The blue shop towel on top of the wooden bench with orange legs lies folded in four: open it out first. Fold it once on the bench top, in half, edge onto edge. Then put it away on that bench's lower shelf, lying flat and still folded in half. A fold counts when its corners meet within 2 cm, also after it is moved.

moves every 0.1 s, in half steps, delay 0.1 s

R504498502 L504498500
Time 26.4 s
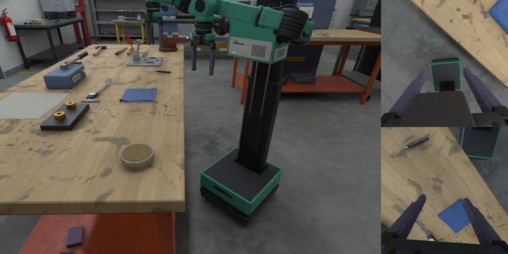C529 R454552545500600500572500431080e490506606 L509565478500600500428500569080e580518457

hold
R500498504500504500500 L502498501
R498500510498508499500
R496502516496514498500
R494502521495518496500e506506513
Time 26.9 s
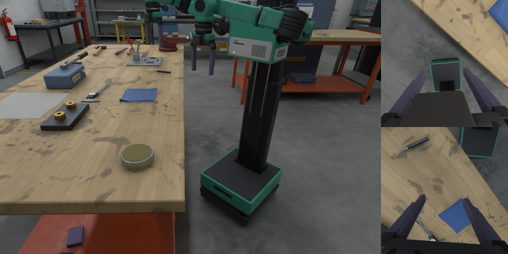C529 R454552546501600499570499429080e490507607 L509565478500600500428500569080e579518457

R493504527495522496500e508504516
R494508530494528493500e509512521
R494514532493530491500e508520523
R494518532491532490500e506524522
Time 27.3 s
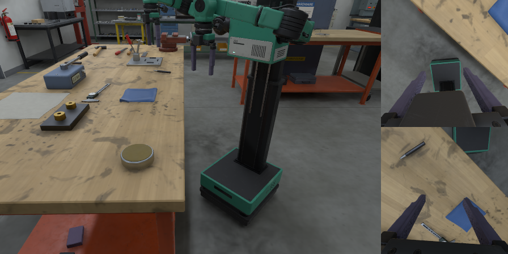C529 R451554551504600495557493418080e491510611 L509565478500600500428500569080e579518457

R495522528490536487500e506530522
R499528523490536483500e505534519
R504536517490536481500e501538513
R509540506489536478500e500542511
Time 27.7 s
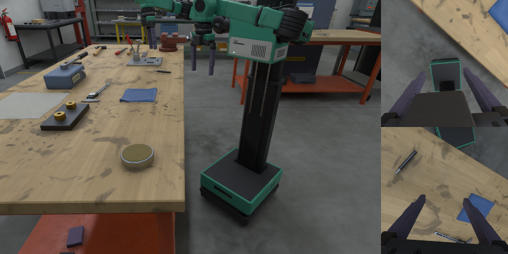C529 R450559557512598485533482407080e492517616 L509565478500600500428500569080e579518457

R514542493490532477500e495542502
R518542482493530475500e490544494
R524542469493526474500e487550488 Le497502503
R527540455495522474500e482550480
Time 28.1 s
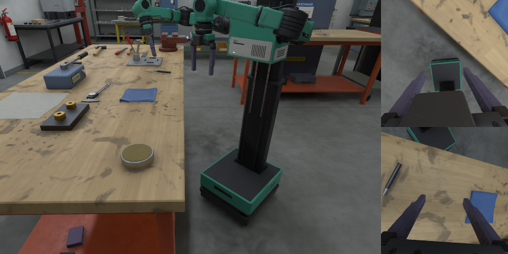C529 R451568556524594474505472404080e492526617 L509565478500600500428500569080e580518457

R529534440497518475500e478542469
R532528433501514477500e475536460 L504500500
R534518427505510478500e471528449
R535512426509508482500e472518446
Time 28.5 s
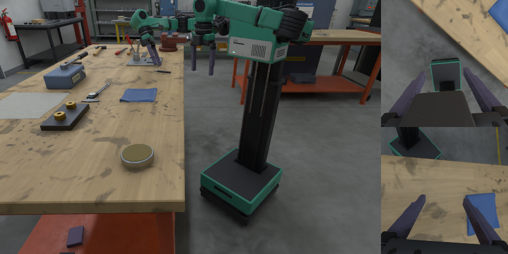C529 R457576544537587468486471405080e488535611 L509565478500600500428500569080e580518457

R533506425512506487500e475506445
R529500428513502494500e475494440
R522498429512494503500e475486434
R507502429507486514500e481478436
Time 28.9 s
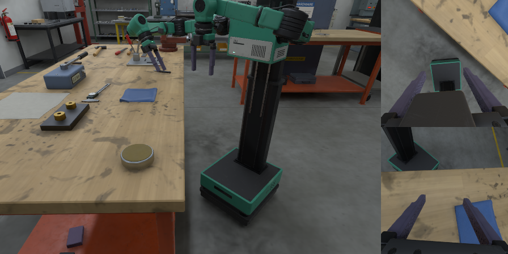C529 R463578528545585474480482404080e482537599 L509565478500600500428500569080e580518457

R492504430501478524500e483472435
R480504433498472532500e487464436
R469498442498470536500e494456441 Le497500501
R461490452501470539500e498454445
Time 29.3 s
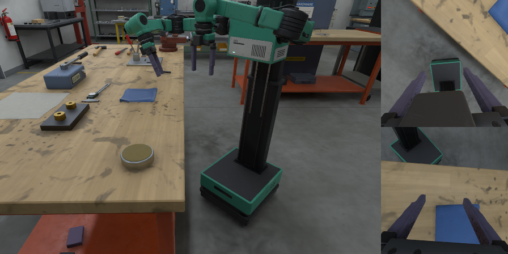C529 R463579514537591482494483402080e479531584 L509565478500600500428500569080e580518457

R455482462503472540500e504454454
R454474470504476538500e506454459
R453470477503480536500e508456469
R455468484504484534500e509462473
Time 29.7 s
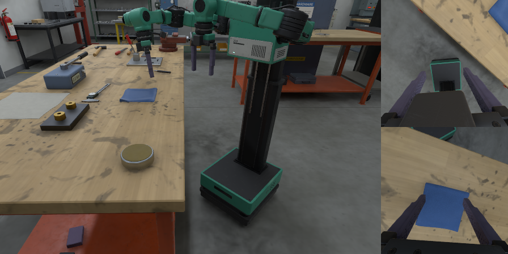C529 R452576503510599490522488403080e479521574 L509565478500600500428500569080e579518457

R457468489505486530500e511464474
R464470492505488524500e510472476
R474474496503490519500e507480483
R484480498501494513500e506484491
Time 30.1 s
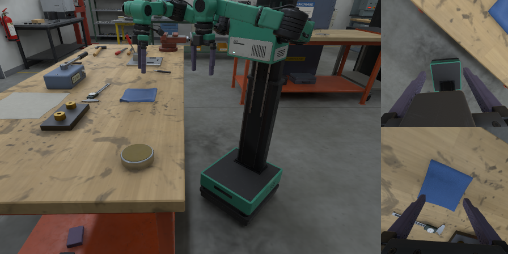C529 R443570500490599493535497406080e481513569 L509565478500600500428500569080e579518457

R492488499501498507500e504494491
hold
hold
hold
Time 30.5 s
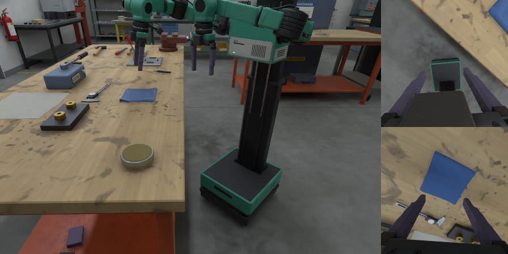C529 R440567500484599494538500407080e482511568 L509565478500600500428500569080e579518457

R504498502
hold
R506496502
R507496503
hold
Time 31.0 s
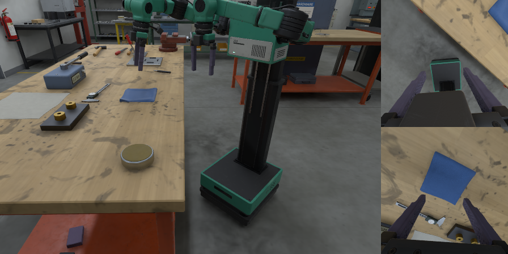C529 R440567500484599494537500407080e482511569 L509565478500600500428500569080e580518457

hold
hold
R504508502500498500490
R504522502
R504540502499496502500
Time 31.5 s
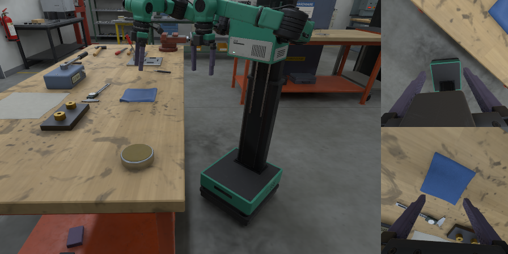C529 R440568500484599494538500407076e482511569 L509565478500600500428500569080e580518457

R503554503499494502500
R505564504500494500500
R505566504500494500500
R506564502500494500500
